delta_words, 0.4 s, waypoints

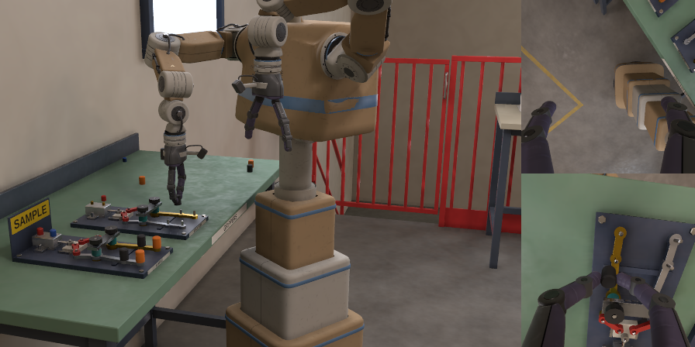R -229 542 1688, 0 100 1, -21 1 -98, 15, tips 0 -16 146, 0 16 147. L 15 320 1414, 0 100 0, -58 0 81, 126, tips 0 75 146, 0 -74 147. Base. Camera 1472, 0 27 96, 100 0 0

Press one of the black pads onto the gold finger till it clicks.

R right 8 down 2 near 16 tipnear 1 close 15t500506498i500492497 L left 1 away 1 tipaway 0 B500500500
